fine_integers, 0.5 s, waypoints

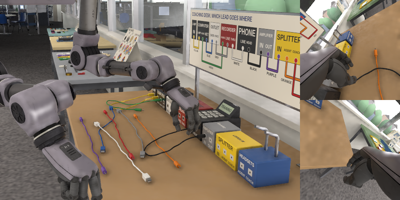R 508 -251 883, -2 -7 -100, 94 33 -5, 29, tips 15 25 124, 22 69 125, 5 69 126, -11 40 67, -27 38 59. L 397 279 881, 2 4 -100, -100 -2 -2, 29, tips 15 -25 125, 22 -69 125, 5 -69 125, -11 -40 66, -27 -38 59. Base. Camera 1070 -681 1291, -63 73 -26, 76 65 0
50798,-25131,88312,18080,25402,-1118,2915,1538,2461,12440,2242,6875,12549,500,6878,12551,-1129,4009,6652,-2714,3804,5908,39665,27855,88064,-22186,21659,197,2931,1497,-2472,12461,2244,-6897,12532,500,-6911,12545,-1131,-4015,6614,-2710,-3786,5917,0,0,0

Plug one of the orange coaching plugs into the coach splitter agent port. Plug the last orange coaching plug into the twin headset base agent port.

51014,-24581,87235,20675,23899,-493,2885,1545,2442,12442,2223,6880,12546,500,6881,12547,-1124,4011,6728,-2721,3801,5916,41950,26597,87360,-23785,20912,351,2940,1498,-2527,12470,2235,-6901,12530,500,-6914,12542,-1130,-4022,6579,-2717,-3784,5925,10,14,1
